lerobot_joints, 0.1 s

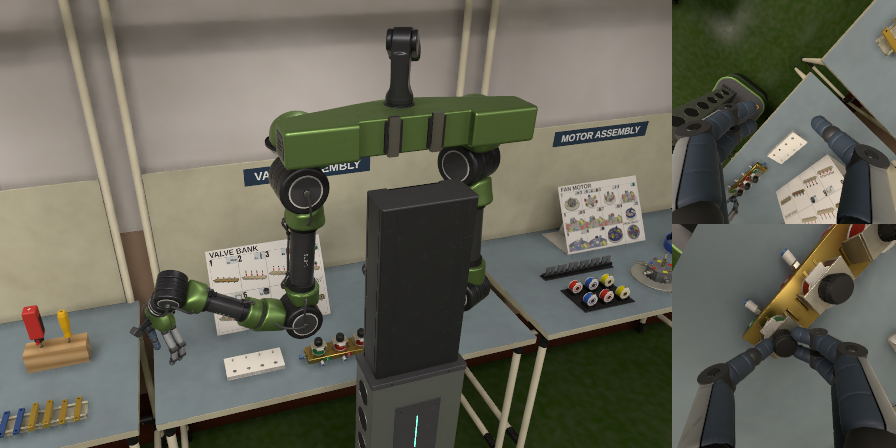R joints -27 -12 94 -11 -109 -22, 324 -110 893, 13 13 -98, 66 73 18, 18, tips 0 -19 144, 12 16 145, -12 17 146. L joints 93 -4 127 33 -97 134, 122 581 1137, 0 0 -100, 82 57 0, 60, tips 0 39 145, 12 -38 146, -12 -38 147. Torso joints 843. Base. Camera -1059 483 2111, 84 -26 -48, -30 -95 0
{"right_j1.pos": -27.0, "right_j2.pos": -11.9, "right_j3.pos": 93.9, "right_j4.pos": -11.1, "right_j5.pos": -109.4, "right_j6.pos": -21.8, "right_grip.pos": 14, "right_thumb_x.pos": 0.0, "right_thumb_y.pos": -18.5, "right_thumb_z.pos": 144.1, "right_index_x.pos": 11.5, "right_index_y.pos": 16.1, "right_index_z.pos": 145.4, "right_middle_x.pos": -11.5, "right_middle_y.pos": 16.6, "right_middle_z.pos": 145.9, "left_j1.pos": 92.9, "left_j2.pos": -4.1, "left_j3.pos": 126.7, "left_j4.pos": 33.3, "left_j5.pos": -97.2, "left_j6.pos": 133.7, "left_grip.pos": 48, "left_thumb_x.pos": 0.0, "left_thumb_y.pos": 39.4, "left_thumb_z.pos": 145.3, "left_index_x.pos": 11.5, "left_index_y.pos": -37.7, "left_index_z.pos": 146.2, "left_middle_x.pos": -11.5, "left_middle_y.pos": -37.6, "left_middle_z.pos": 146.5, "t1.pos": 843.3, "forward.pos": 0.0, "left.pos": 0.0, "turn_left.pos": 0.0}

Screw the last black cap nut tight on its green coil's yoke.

{"right_j1.pos": -23.4, "right_j2.pos": -11.3, "right_j3.pos": 93.5, "right_j4.pos": 5.5, "right_j5.pos": -111.6, "right_j6.pos": 10.8, "right_grip.pos": 2, "right_thumb_x.pos": 0.0, "right_thumb_y.pos": 3.7, "right_thumb_z.pos": 133.5, "right_index_x.pos": 11.5, "right_index_y.pos": -0.8, "right_index_z.pos": 138.5, "right_middle_x.pos": -11.5, "right_middle_y.pos": -1.6, "right_middle_z.pos": 138.1, "left_j1.pos": 92.9, "left_j2.pos": -4.1, "left_j3.pos": 126.7, "left_j4.pos": 33.3, "left_j5.pos": -97.2, "left_j6.pos": 133.7, "left_grip.pos": 48, "left_thumb_x.pos": 0.0, "left_thumb_y.pos": 39.5, "left_thumb_z.pos": 145.2, "left_index_x.pos": 11.5, "left_index_y.pos": -37.1, "left_index_z.pos": 146.2, "left_middle_x.pos": -11.5, "left_middle_y.pos": -37.9, "left_middle_z.pos": 146.6, "t1.pos": 843.3, "forward.pos": 0.1, "left.pos": -0.1, "turn_left.pos": 0.0}
